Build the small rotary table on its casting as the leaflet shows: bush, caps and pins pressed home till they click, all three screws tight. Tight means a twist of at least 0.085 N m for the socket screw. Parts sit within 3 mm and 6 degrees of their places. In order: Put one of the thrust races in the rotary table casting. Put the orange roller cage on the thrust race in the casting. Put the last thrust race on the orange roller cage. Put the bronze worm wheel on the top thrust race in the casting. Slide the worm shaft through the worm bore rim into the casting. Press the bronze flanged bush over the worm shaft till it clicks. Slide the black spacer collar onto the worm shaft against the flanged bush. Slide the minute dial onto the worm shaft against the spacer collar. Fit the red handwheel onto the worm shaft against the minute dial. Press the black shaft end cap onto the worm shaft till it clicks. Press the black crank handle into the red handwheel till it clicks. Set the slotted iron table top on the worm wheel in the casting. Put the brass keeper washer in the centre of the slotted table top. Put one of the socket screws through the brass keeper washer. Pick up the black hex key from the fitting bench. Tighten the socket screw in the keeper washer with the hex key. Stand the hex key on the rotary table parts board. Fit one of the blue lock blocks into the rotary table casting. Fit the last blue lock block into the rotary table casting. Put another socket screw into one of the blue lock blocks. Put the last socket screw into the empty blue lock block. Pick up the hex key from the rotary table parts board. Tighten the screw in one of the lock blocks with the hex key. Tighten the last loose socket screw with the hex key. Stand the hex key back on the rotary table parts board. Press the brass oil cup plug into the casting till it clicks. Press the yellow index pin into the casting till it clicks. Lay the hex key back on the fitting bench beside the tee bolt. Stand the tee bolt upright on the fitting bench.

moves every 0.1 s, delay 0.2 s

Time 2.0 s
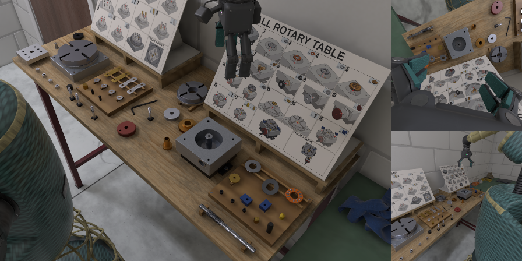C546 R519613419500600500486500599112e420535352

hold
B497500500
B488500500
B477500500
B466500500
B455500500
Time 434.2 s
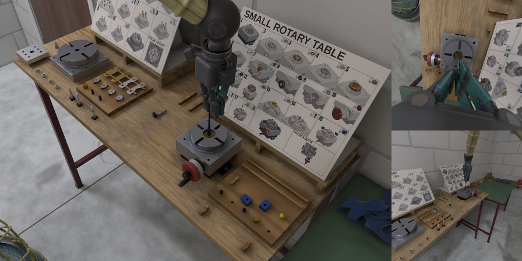C546 R510644414499600500580500560005e408523420

hold
hold
R499504501
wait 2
R500504500
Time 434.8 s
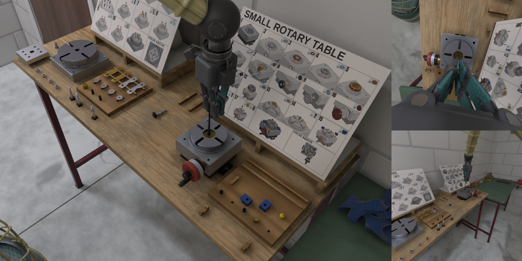C546 R510644414500600500580500560005e408523420

hold
hold
hold
hold
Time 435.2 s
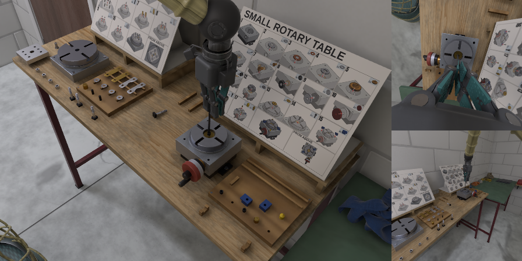C546 R510644414499600500580500560005e408523420

hold
hold
R499503500500502500500
R499503500500504500500
R499502500499507500500
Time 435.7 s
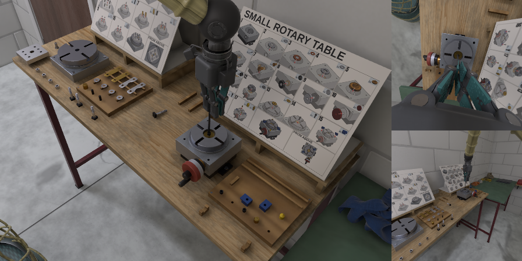C546 R510644414499600500580500560005e408523420

R498502499499511500500
R498502499500513500500
R498502499500514500500
R498502499499514500500
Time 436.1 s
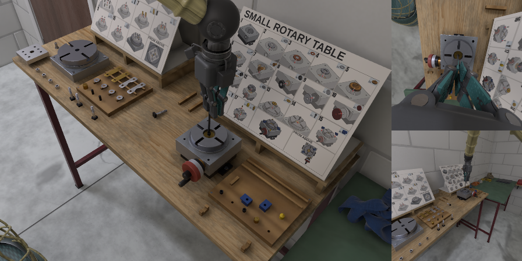C546 R510644414500600500586500551005e407524422

R498502500499515500500
R498502500499515500500
R498502499500514500500
R498502499500514500500
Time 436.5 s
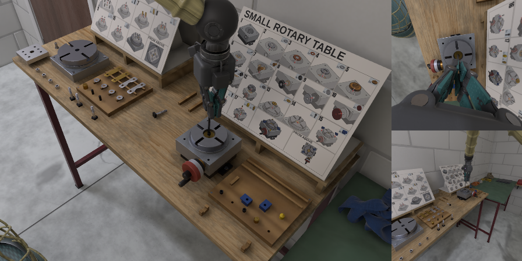C546 R509644414500600500595500532005e406526426

R498502500499514500500
R498502500499514500500
R498502500499514500500
R498502500499515500500
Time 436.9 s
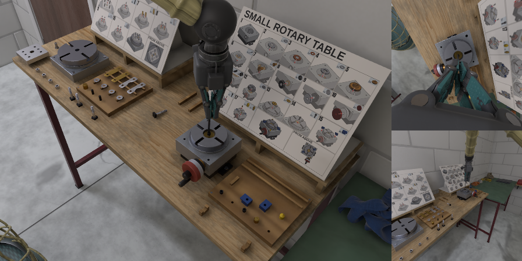C546 R508644413500600501599500511005e404528429

R498502500499514500500
R498502499499514500500
R498502499500515500500
R498502500500515500500
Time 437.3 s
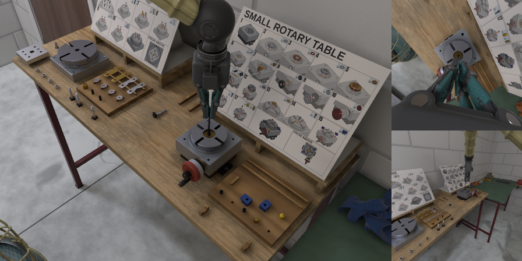C546 R508644414500600500599500490005e402531432

R498502501499514500500
R498502501499514501500
R498502501499514501500
R499502500499514500500
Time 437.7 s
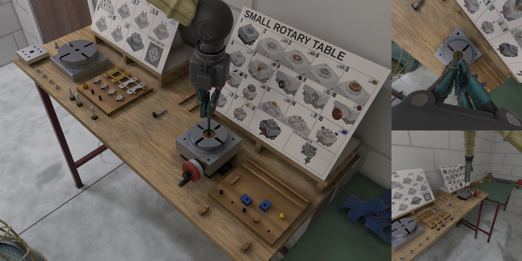C546 R507644414500600501595500469005e401533435

R498502500499513500500
R498502500499509500500
R499502500499506500500
hold
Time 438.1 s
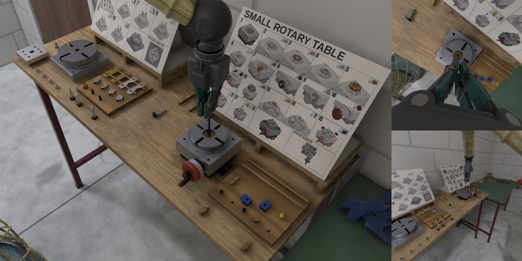C546 R506644414500600500587500450005e400536439

R500502500500501501500
hold
hold
hold
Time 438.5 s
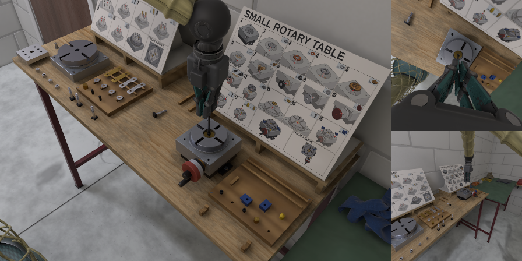C546 R506644414500600500584500446005e399537439

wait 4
R500501500
R500500500
R500499500
hold
hold
R501499501
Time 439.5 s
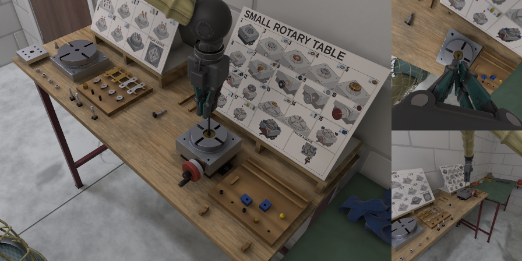C546 R506643414499600500584501446005e399537439

hold
R500500500
hold
hold
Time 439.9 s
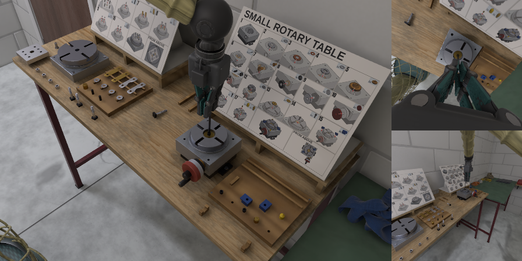C546 R507643414499600500584501446005e400537439

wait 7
R500500500
R500501500
hold
R499501500
hold
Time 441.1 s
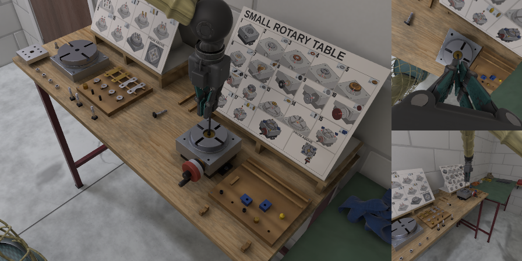C546 R507644414499600500584501446005e400537439

hold
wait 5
R500500501500501500500
R500500501500503500500
R499501501500505500500
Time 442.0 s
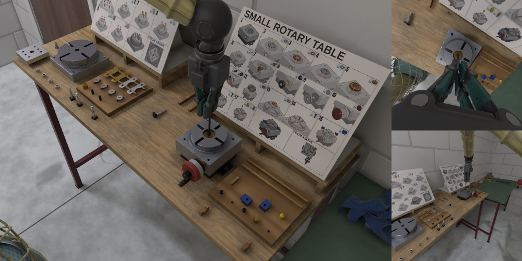C546 R506644414500600500584500446005e400537439

R499501501500508500500
R499501501500509500500
R499501501500509500500
R499500501500510500500
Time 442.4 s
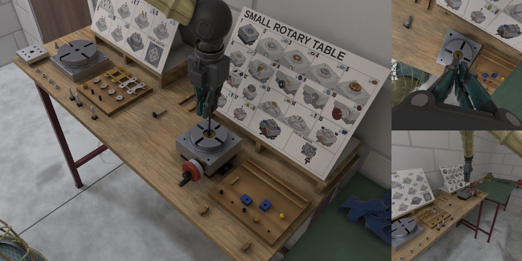C546 R506644414499600500579500439005e399538441

R499499501500510499500
R499499501500510499500
R499500501501510499500
R499500501501509500500
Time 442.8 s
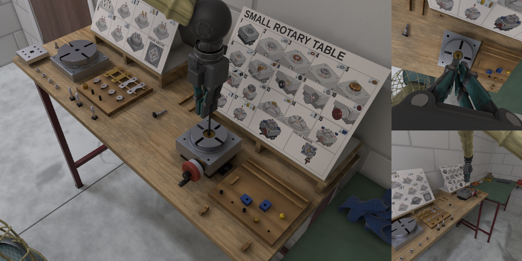C546 R506644415499600500570500428005e398540442

R499500502500509500500
R499500502500510500500
R499500502500510500500
R499500501500510500500
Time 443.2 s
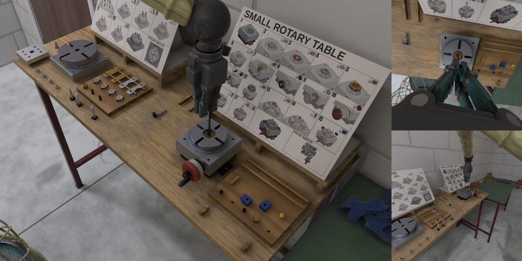C546 R506644415500600500559500419005e398542444

R499500501500510500500
R499500501500509499500
R499500501500509499500
R500500501500509500500
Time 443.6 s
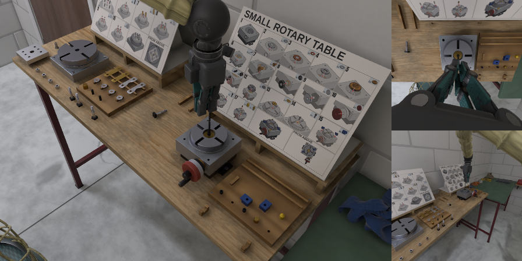C546 R505644416499600500545500411005e397544446

R500500501500509500500
R500500501500506500500
R499500501500504500500
hold
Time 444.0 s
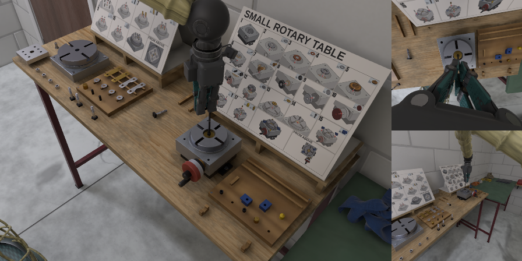C546 R505644416499600500533500405005e396546447

hold
hold
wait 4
R500500500500502500500
R499501501500505500500
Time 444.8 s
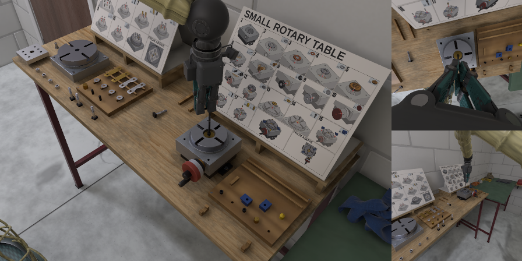C546 R505644416500600500529500404005e396546448

R499501501500510500500
R499501502500514500500
R500501502500516500500
R500501502500517500500
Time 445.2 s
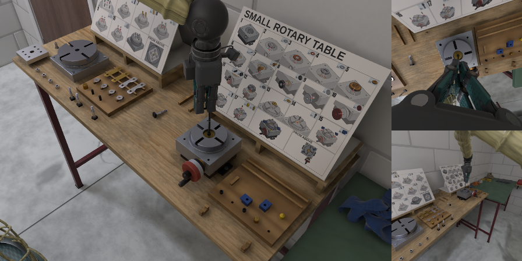C546 R505644417500600500519500402005e396547448

R500501501500517500500
R500501502500517500500
R500501502500517500500
R500501503500517500500
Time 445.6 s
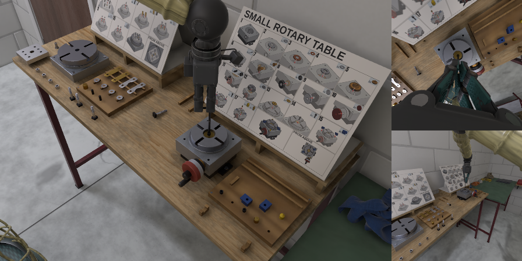C546 R505644417500600500493500400005e395550450

R500501502500517500500
R500501502500517500500
R500500502500517500500
R500500502500517500500
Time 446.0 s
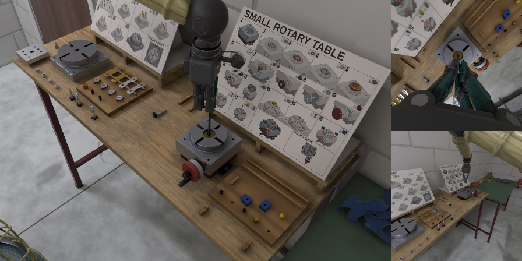C546 R505644418500600500468500405005e395553452

R501500502500517500500
R501500502500517500500
R501501502500517500500
R501501502500517500500
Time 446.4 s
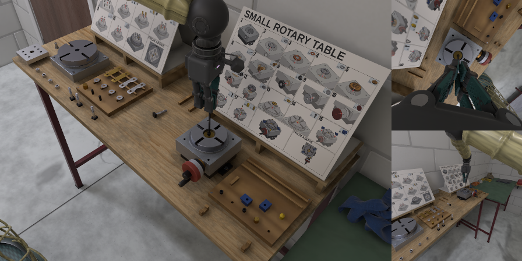C546 R505644419500600500445500417005e394556454

R501501502500517500500
R501501502500517500500
R501501502500517500500
R501501502500516500500
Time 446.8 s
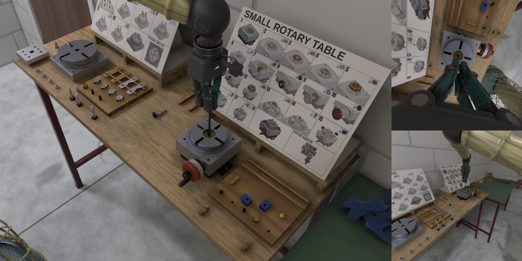C546 R506645420500600500425500434005e394559455

R501501501500516500500
R501501501500517500500
R501501501500517500500
R502501501500517500500
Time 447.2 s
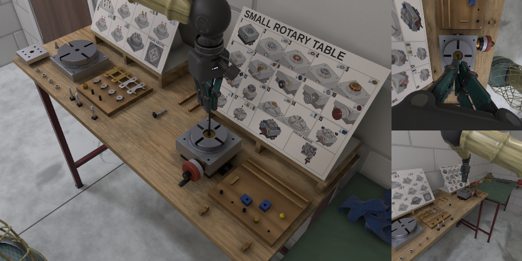C546 R507645420500600500411500455005e394562457

R502501501500517500500
R502501501501515500500
R501501501501511500500
R500501500500507500500
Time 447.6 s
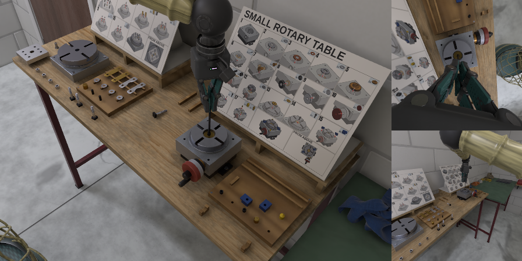C546 R508645421500600500402500479005e395564457

hold
hold
hold
R500501500
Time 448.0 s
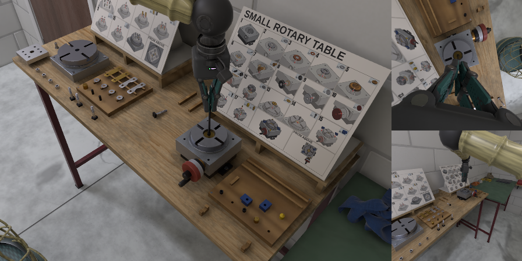C546 R508645421500600500401500487005e395565458

hold
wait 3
R500501500501502500500
R500501500501505500500
R501501500500509500500
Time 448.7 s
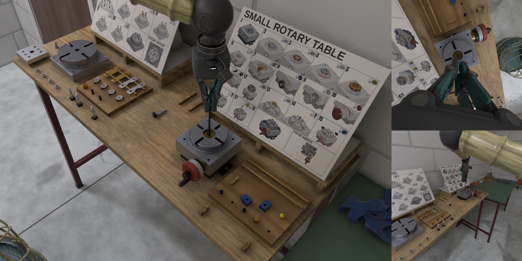C546 R508645421500600500401500488005e395565458

R501501501500512500500
R502501501500514500500
R502501500500515500500
R502501500501515500500
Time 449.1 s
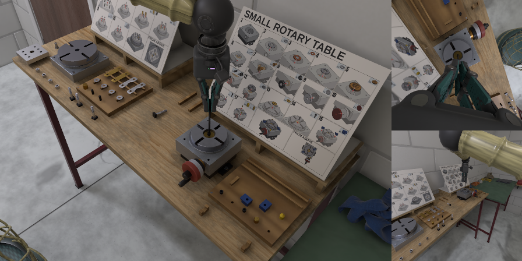C546 R508645421500600500400500503005e395566458

R502501500501515500500
R502501500500515500500
R501501500500516500500
R501502500500516500500
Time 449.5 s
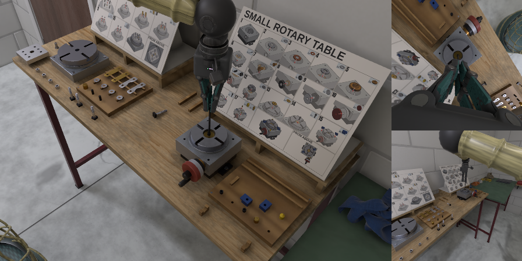C546 R509645421500600500403500526005e396568458

R502502500500515500500
R502502500500515500500
R502502500501516500500
R501502499501515500500
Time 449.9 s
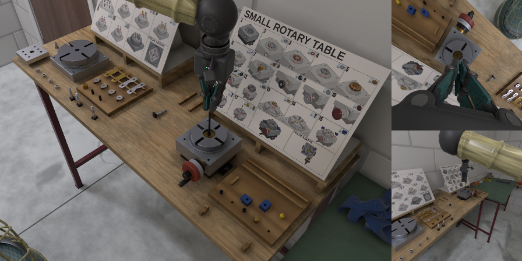C546 R510645420500600499412500548005e397570459

R501502499500513500500
R501502500500510500500
R501502500500506500500
hold
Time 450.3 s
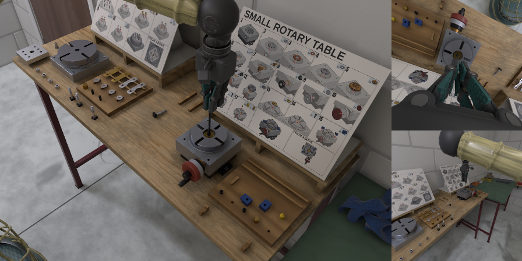C546 R511645420500600500424500565005e398572459

R500502500501501499500
hold
hold
hold
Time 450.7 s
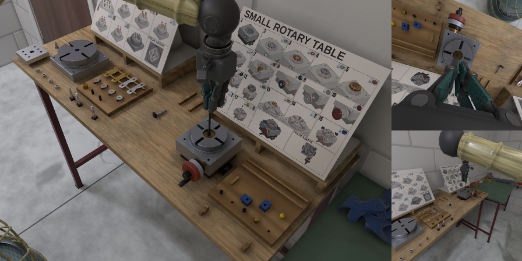C546 R511645420500600500427500568005e398572459

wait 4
R500502500500502500500
R500502500500504500500
R500502500500508500500
R501502499500512500500
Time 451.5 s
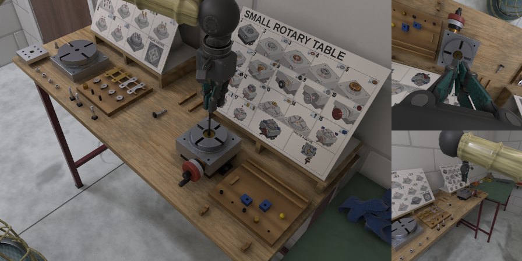C546 R511645420500600500429500570005e398572459

R501502499500514500500
R501502499501515500500
R501502498501515500500
R501502498500515500500
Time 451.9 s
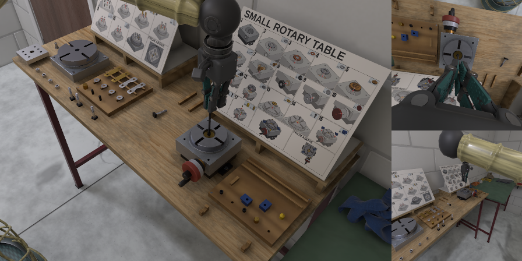C546 R511645420500600500443500582005e398573459

R501502498500516500500
R500502498500516500500
R500502497500516500500
R500502498500515500500
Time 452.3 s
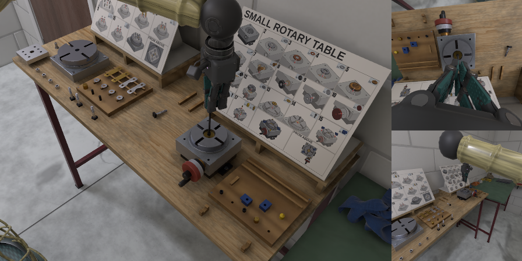C546 R512645419499600500464500593005e399575459

R500502498500515500500e501508502
R500502498500515500500
R500502499500515500500
R500502499500514500500
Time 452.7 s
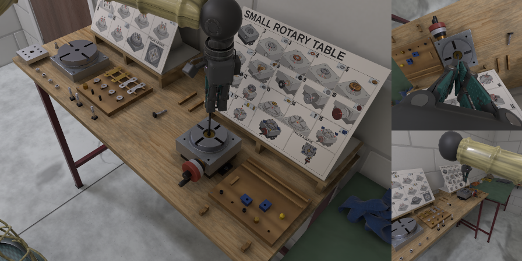C546 R512645418500600500486500599005e400577460

R500502499500510500500
R500502499500506500500
hold
hold
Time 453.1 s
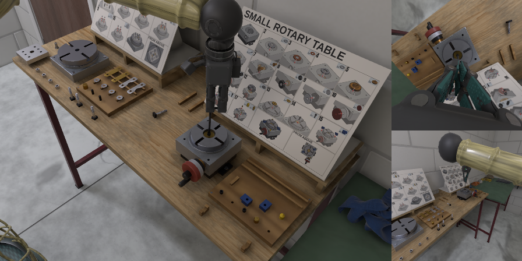C546 R512645417500600500504500600005e400578460

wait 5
R499502500
hold
R499503499
hold
R499504499
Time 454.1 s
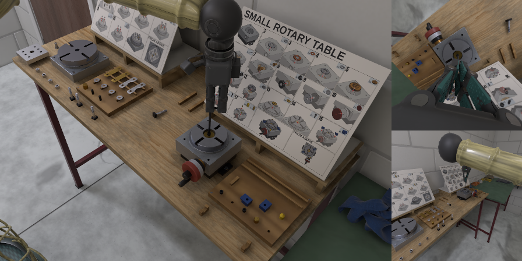C546 R512645417500600500505500600005e400578460

R499505500
R499506500
R499507500
R499508500
hold
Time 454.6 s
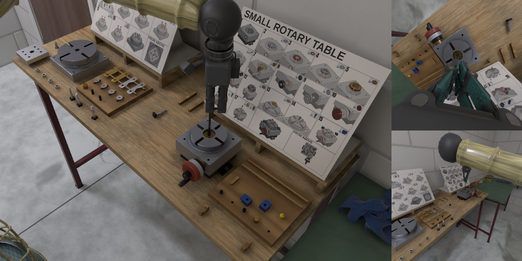C546 R512645417501600500505500600005e400578460

R500509500
hold
hold
hold
hold
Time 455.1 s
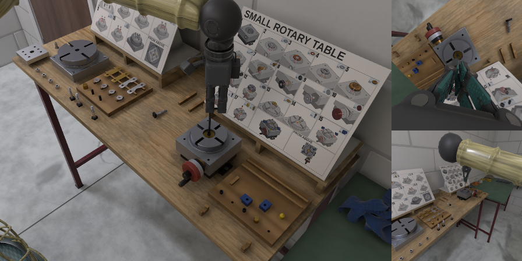C546 R512645417500600500505500600005e400578460

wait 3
R499510500
hold
hold
R499511501
R499512501
R499513500
R499514500
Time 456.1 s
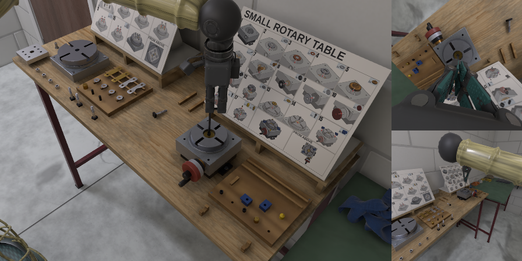C546 R512645417501600500505500600005e400578460

hold
R499515500
hold
hold
hold
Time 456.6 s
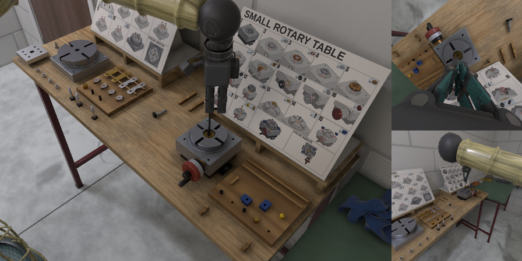C546 R512645417501600500505500600005e400578460

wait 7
R499515500
R499516500
R499518500
R500519501
R500520501
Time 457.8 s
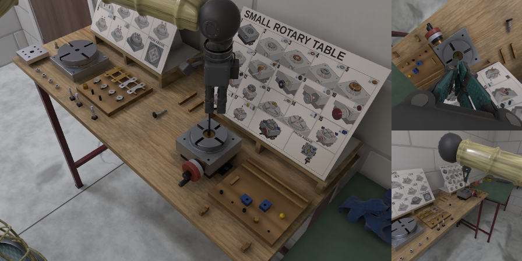C546 R511645417501600500505500600005e400578460

R500520500
R500517500
hold
R500512500
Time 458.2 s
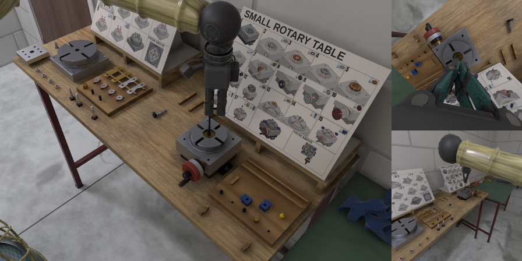C546 R511647417500600500505500600005e400579460

R500511500
hold
R500509500
hold
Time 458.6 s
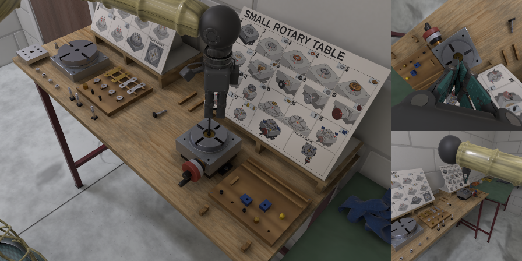C546 R511649417500600500505500600005e400580460

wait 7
R500508501
R500507501
R501505500
R500504500
R500502500
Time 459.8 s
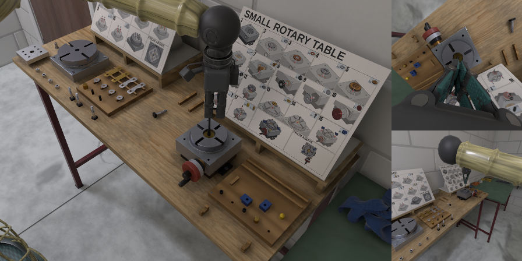C546 R511649417500600500505500600004e400580460

hold
R500501500
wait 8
R500500500
R500499500500498500500
R500498501500497500500
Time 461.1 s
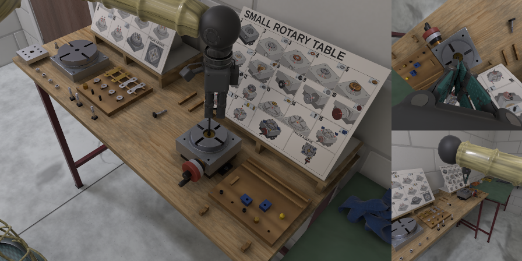C546 R511649417500600500505500600004e400580460

R500497501500496500500
R500497501500496499500
R500497500500497499500
R500497500500498500500
